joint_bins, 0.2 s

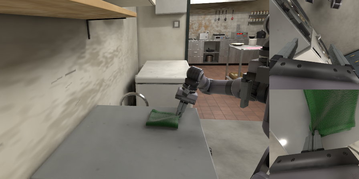R joints -51 65 77 137 -101 107 -22, 262 -478 20, 25 -19 -95, 61 -73 31, 6. L joints 135 -11 -104 52 -41 101 -118, 397 -68 220, 0 0 -100, 0 100 0, 94. Torso joints 227. Camera 932 122 434, -54 -79 -31, -82 58 -4

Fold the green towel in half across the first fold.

130 131 131 127 132 132 129 13 128 128 128 129 128 128 128 255 128
